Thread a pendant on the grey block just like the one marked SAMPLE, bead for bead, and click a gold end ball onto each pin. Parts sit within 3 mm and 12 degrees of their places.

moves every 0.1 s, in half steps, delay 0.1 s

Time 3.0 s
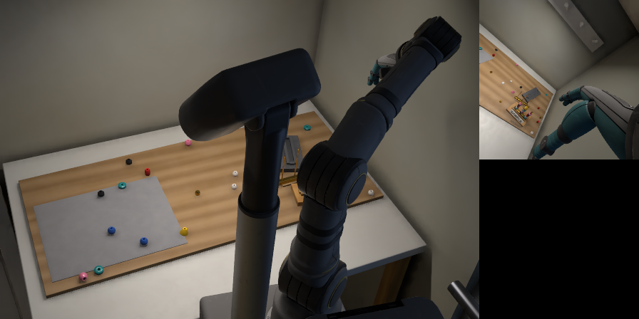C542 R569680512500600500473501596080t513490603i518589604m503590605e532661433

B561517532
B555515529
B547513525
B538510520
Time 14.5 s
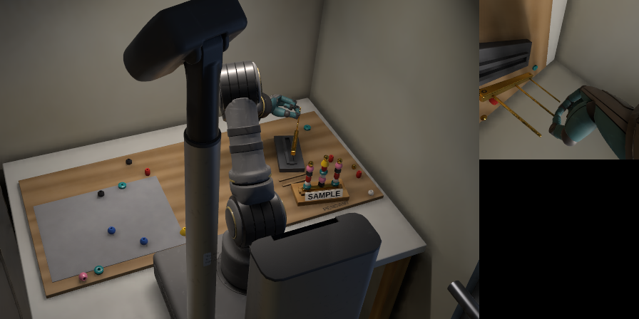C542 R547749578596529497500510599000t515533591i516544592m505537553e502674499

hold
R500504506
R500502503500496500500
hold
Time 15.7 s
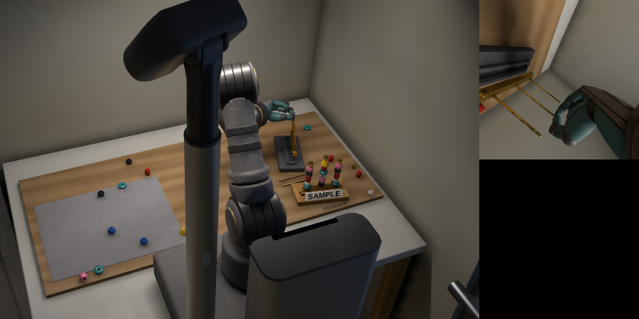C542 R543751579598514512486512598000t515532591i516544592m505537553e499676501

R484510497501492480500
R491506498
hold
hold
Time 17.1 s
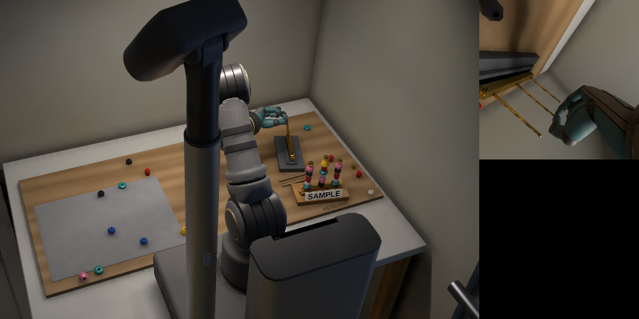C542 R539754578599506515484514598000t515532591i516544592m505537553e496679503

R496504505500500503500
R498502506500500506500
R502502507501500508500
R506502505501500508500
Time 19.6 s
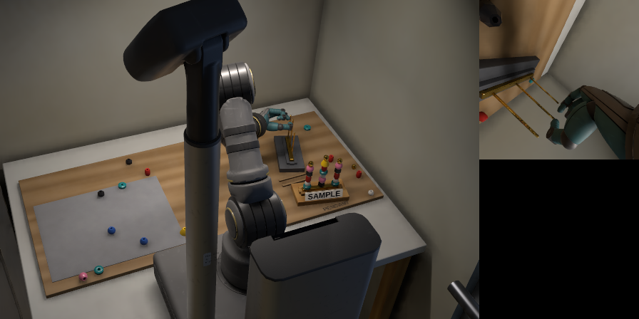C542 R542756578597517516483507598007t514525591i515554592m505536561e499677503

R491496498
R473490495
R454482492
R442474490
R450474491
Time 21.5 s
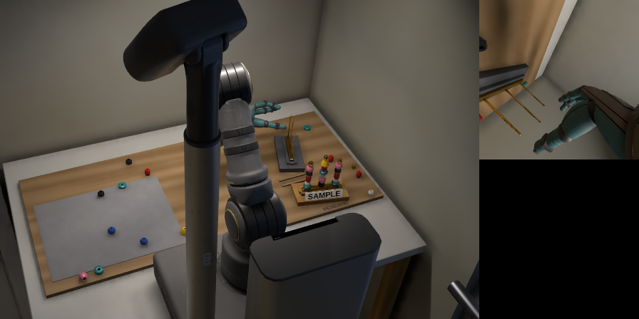C542 R532752576597517516483507598080t514492604i518587605m505584606e497675498

hold
R502488501502502501500t499509501i501494501m500495500
R504468501500504503500t500515501i501488501m500488500
R514454502499512507500t500514501i501486501
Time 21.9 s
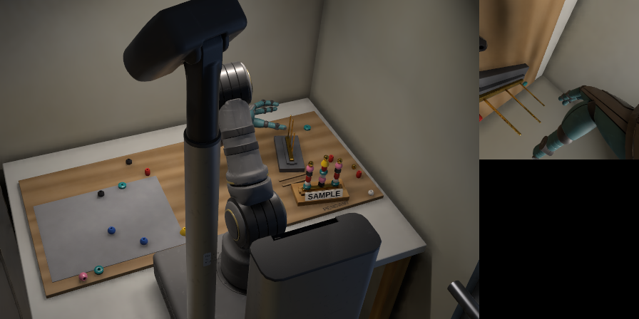C542 R532751576597517515483507598078t513495604i520585605m505586606e497674498

R530452499497522513500t500511500i500489500m500489500
R545462496496534520500t500509500i500489500m500488500
R555474497495540525500t500505500i500496500m500490500
R555484497497542529500t500504500i500496500m500495500
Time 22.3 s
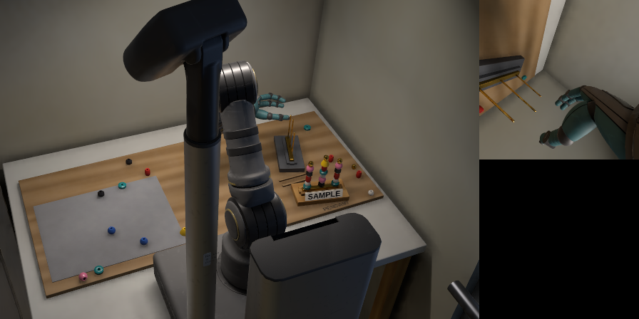C542 R537745575597524504494508600048t513509605i520570606m505571606e501671495

R551492499497542531500i500499500
R545496499500542534500t500506499i500497499m500498499
R541498501500542537500t500499500i500499500m500499500
R539500504502540538500t500504500i500497500m500496500
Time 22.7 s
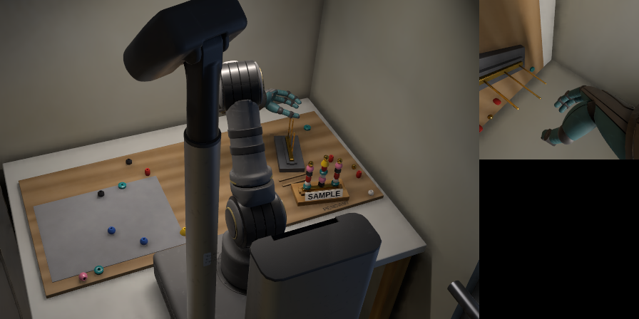C542 R544744574590539482515510598041t513513604i520567605m505567605e504671496

R535500509503538539500t500499500i500499500m500499500
R530500515507536541500
R526502519510534540500i500501500m500501500
R522502524513532540500m500501500
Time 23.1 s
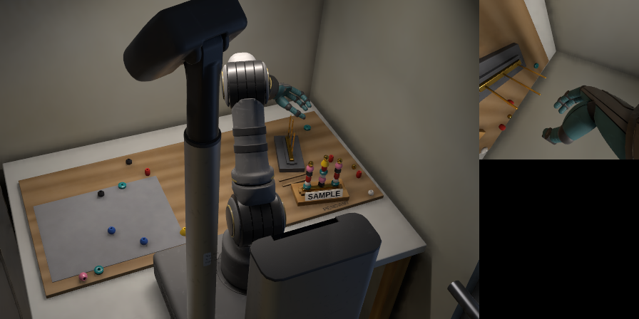C542 R549745574575557466533513594040t513513604i520566605m505566605e507672498

R521504528515530541500
R517508536517528541500
R515510541522526542500
R514518549525526542500
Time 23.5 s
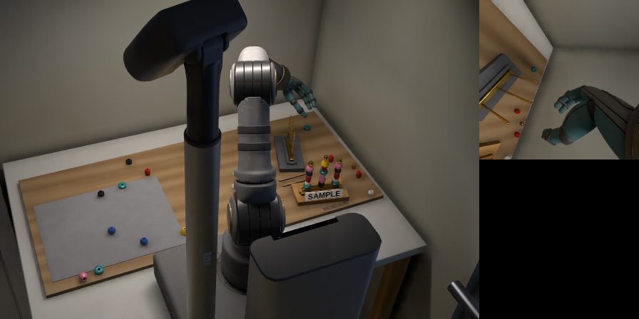C542 R551746579555574461545514588041t513513604i520566605m505566605e511675502

R513522553526524541500
R514532557529522537500
R516542564531522537500
R520552569534520537500
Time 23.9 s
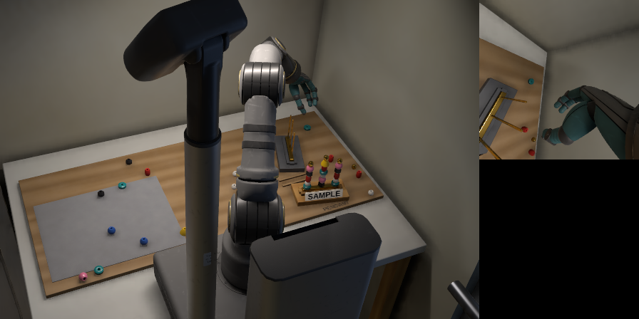C542 R552750587533588466553512584041t513513604i520566605m505566605e516679507

R523558572538520535500
R527562573541518535500
R528562572544518532500
R528568566539516528500
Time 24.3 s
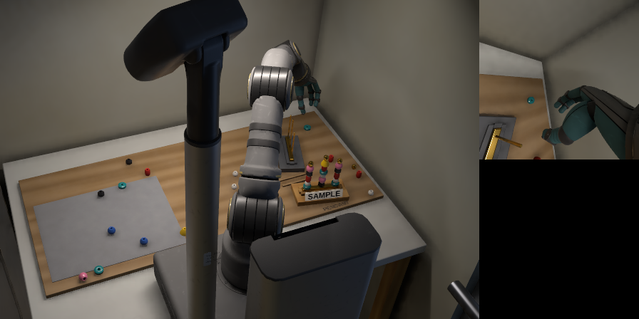C542 R555760598512598482560507580041t513513604i520567605m505566605e521685512

R521578555532512522500
R514584539522508514500
R506582524e513544524
R502564510
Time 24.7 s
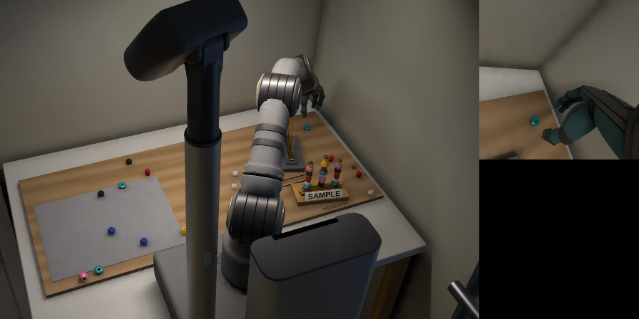C542 R558771607501600497565502576041t513513604i520567605m505566605e525693517

R500540503
hold
hold
R500502500
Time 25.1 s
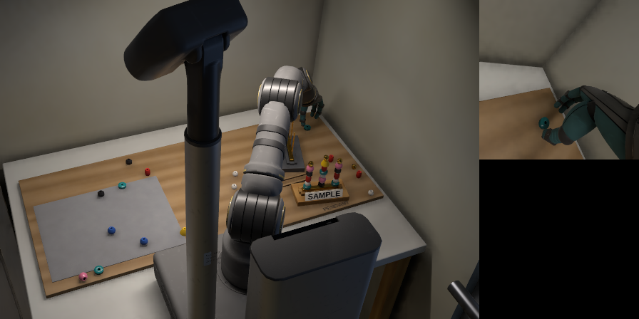C542 R558778608500600499565501576041t513513604i520567605m505566605e525696518

hold
hold
R500522500t500506500i500494500m500494500
R498540499t500511500i500489500m500489500
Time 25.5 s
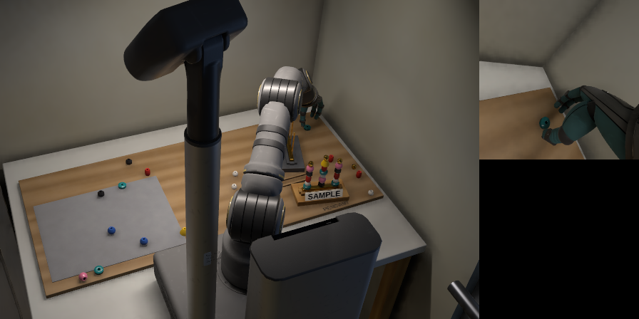C542 R558778608500600499565500576039t513513604i520565605m505565605e525696518

R498544499t500512500i500488500m500488500
R500532500t500502500i500499500m500499500
Rt500507499i499497499m500497499
R500506503t500503500i500497500m500497500
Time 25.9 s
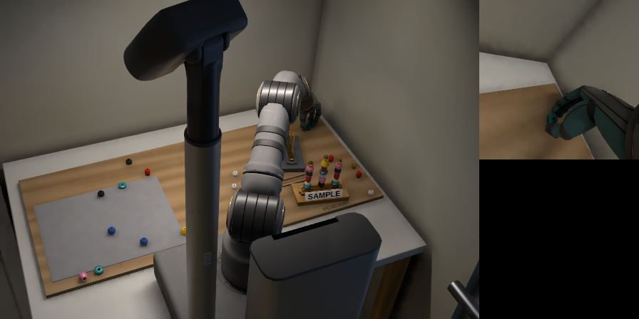C542 R558784607500600499565501576022t513522604i520557605m505557605e525699520

R502502501t500503499i500497499m500497499
Rt500506498i500495499m500496499
Rt501512496i499493498m500494498
Rm500494498
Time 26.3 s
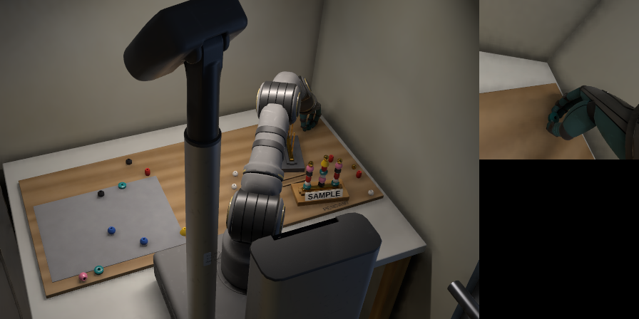C542 R558784608500600499565501576013t513527603i520552604m505553604e525699520

Rt501506499i500497500m500496499
R500496500
R500482500
R498460499
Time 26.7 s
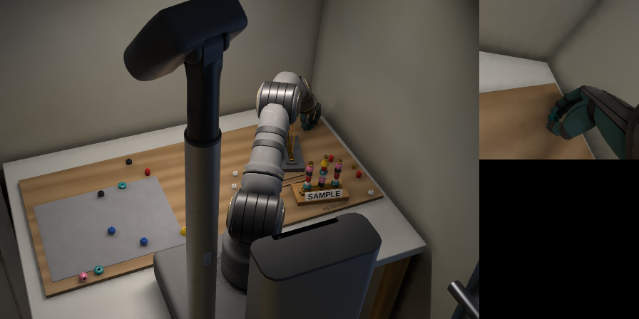C542 R558784608500600499565501576013t513526604i520552605m506553605e525699520

R494426492500506500500t500503499i499499499m500498499
R484398481500512500500
R470384464500520500500t500502499
R456380450500528500500t500505499i500498500
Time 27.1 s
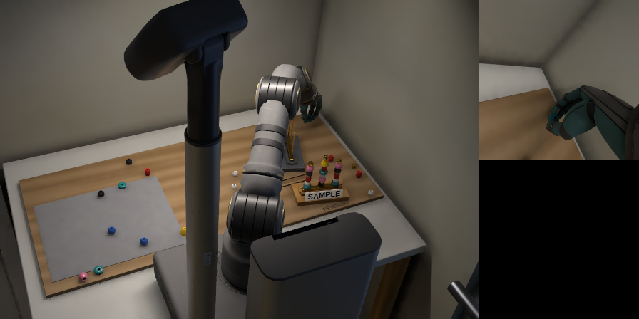C542 R557771606500600500568500573014t513526604i520552605m506553604e523691516

R450382436500534500500t500509498i500496499m500496499
R445388429499538502500t500510497i499495499
R444406424499538502500t501510497m499495498
R444428424499536502500i499495499m499494498
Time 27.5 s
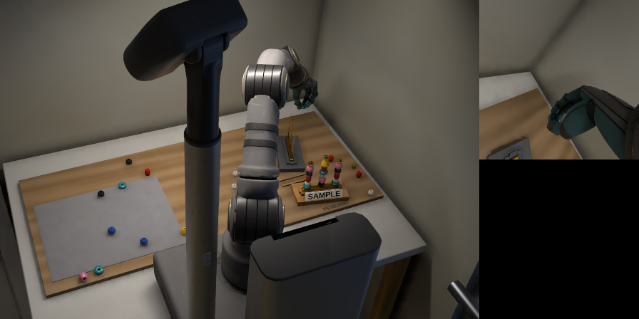C542 R549754596500600500580500560012t513527604i520552605m506553605e515678506

R452462436500526500500t501508498
R466490453498518499500t500507498i500496499m500495498
R479506472t500506499
Rt500504499i500498499m500498499
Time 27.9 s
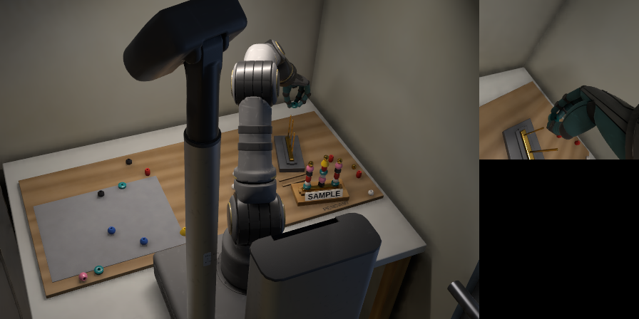C542 R542750587500600500587500550012t513526604i520551605m505552605e510673500

Rt500502500i500499500
Rm500499500
hold
hold
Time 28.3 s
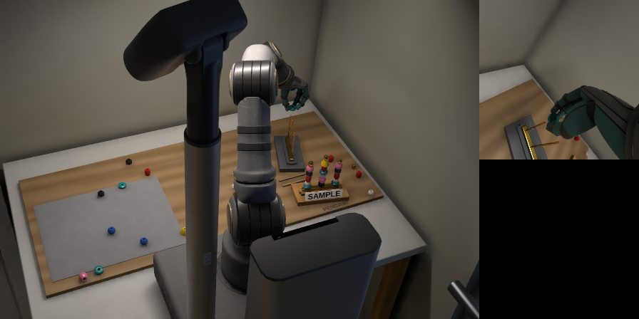C542 R542751587500600500587500549014t513525604i520552605m505553605e510673500

R493512502t500501500i499500500m500499500
R487522502502500501500
R489526501
R497524500t500501500
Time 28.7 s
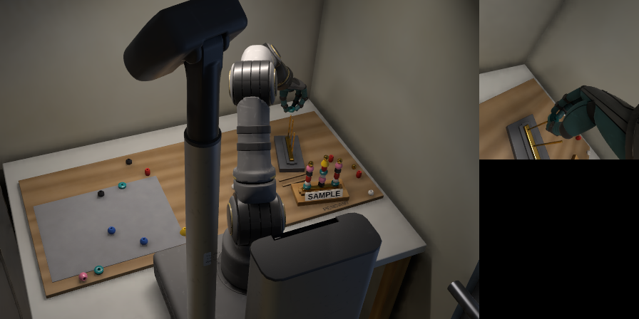C542 R541753587500600500587500549015t513525605i519552605m505553605e509674501

R506518500
R510514501t500500499i501500500m500500499
R507512501
R504514501
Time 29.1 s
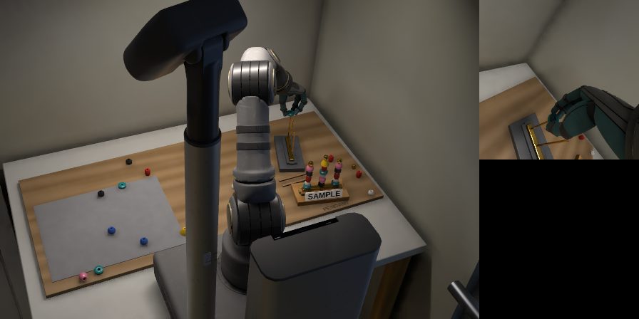C542 R541756587499600500587501549015t513524604i520552605m505553605e509674502

R503528500t500503499m500499500
R502546501t500504499i499499499m500498500
R502562501t500505499i499498499e499522526
R500572503t500505499m500497499
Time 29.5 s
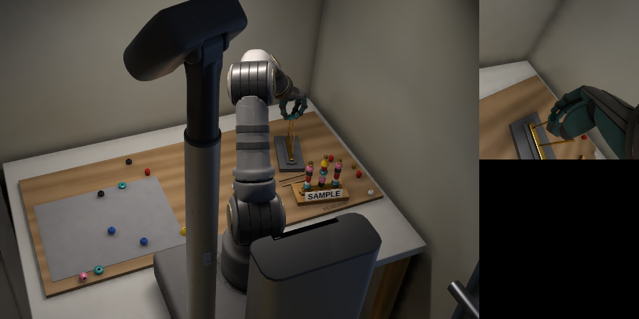C542 R542761587499600500587500549014t513526604i520552605m505553605e509676504

R499572502t501506499i500497500m500496499
R499566502t501507498i500496499m500495498
R497546500i500497499m500496498
Rt500506499m500496499
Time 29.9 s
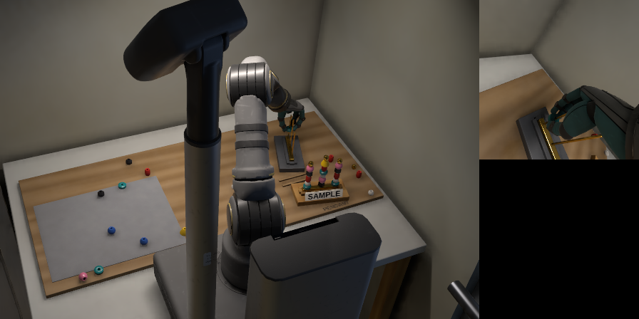C542 R541772587499600500587501549012t513526604i520551605m505552605e508680508

Rt500505499i499499500m500497499
hold
Rt500504499m500498499
Rt500503499i500499499
